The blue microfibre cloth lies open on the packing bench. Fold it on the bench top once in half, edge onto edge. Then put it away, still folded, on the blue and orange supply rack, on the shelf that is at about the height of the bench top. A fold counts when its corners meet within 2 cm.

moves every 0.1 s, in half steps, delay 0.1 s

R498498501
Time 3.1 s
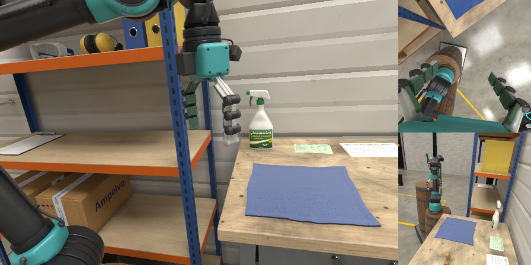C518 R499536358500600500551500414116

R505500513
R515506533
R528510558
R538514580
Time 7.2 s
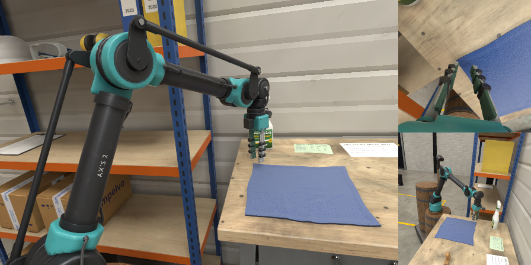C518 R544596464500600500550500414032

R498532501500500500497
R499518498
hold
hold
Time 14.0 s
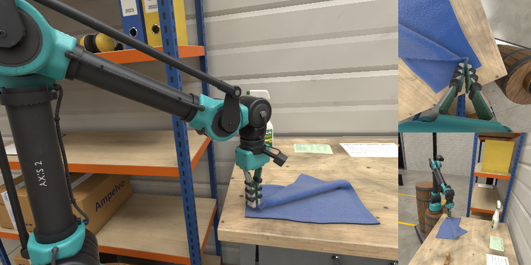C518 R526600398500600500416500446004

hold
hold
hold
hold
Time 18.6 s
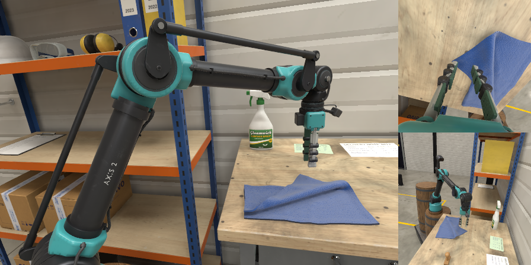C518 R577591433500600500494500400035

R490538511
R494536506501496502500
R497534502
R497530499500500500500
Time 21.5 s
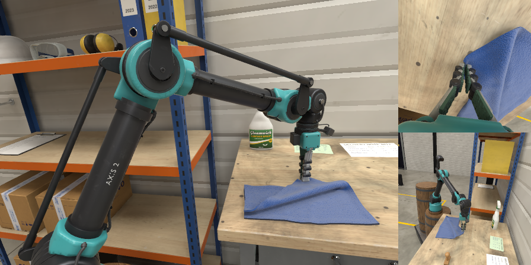C518 R576603431500600500500500400003

hold
R497496499
R495478496500496500500
R495456491500492500500
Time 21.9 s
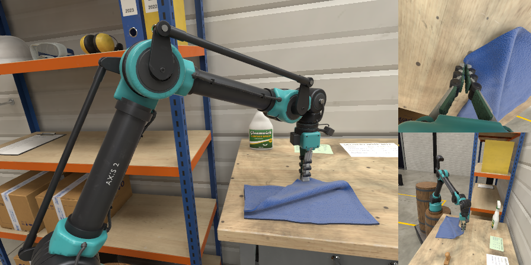C518 R576603431500600500499500400002

R494438485500490500500
R494428482500488500500
R502428473500484500500
R512432462499482498500
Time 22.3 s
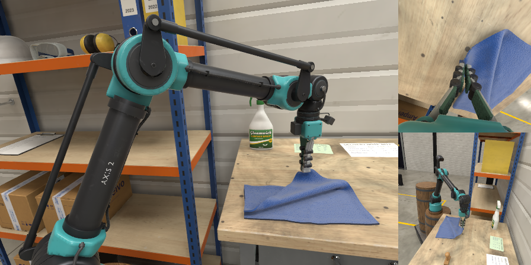C518 R575589428499600500508500400002

R524440451499482498500
R532450444500482500500
R536462435500480500500
R532472429500478500500
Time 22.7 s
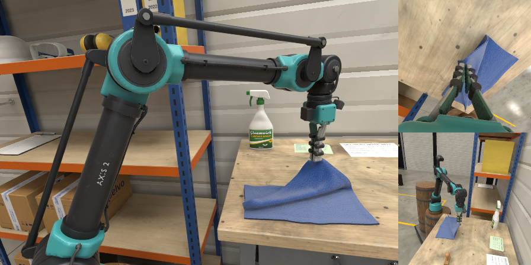C518 R581578417499600500522500402002

R525488425499478498500
R518504422499478498500
R514516422499478498500
R511526428499480498500
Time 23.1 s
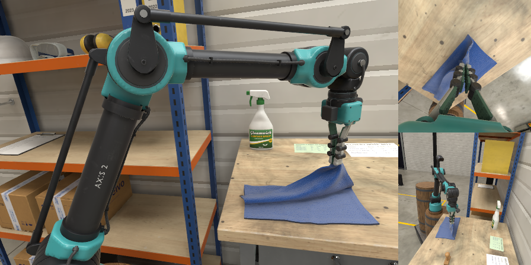C518 R586577403500600500536500407001

R508534439500482500500
R508538451500484500500
R509538460497486499500
R507532468497488499500
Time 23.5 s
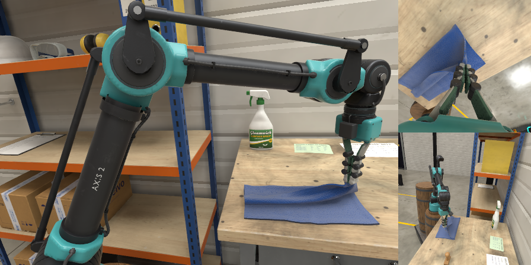C518 R588584389500600501548501412000

R501516483
R499502494500498500500
hold
hold
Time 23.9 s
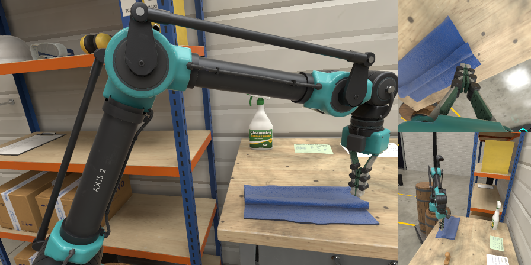C518 R589589385500600500553500415000

R488498507500492500510
R477502516500484500529
R469504526500476500500
R463506531500470500540
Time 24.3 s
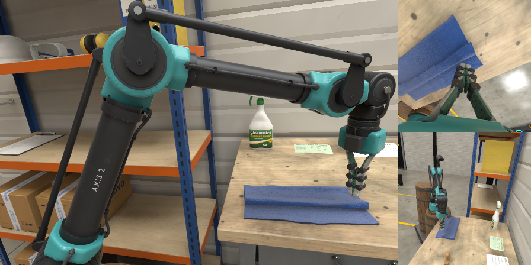C518 R587590387500600500558500418000

R458506535500466500540
R456506536500464500540
R458506535500464500539
R458506535500464500540
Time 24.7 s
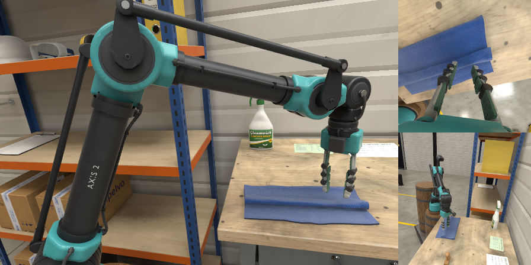C518 R579592394500600500576500435044

R457508533500464500530
R458508535500464500534
R458506535500466500500
R459506533500468500516
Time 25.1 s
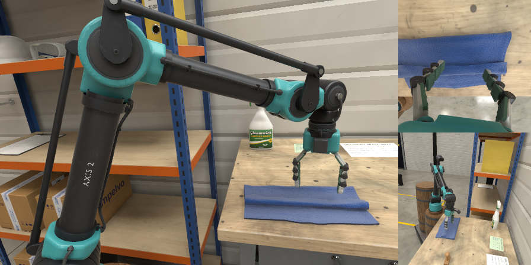C518 R571594401500600500591500458100

R468504524500474500500
R475502517501480502500
R487500510
hold
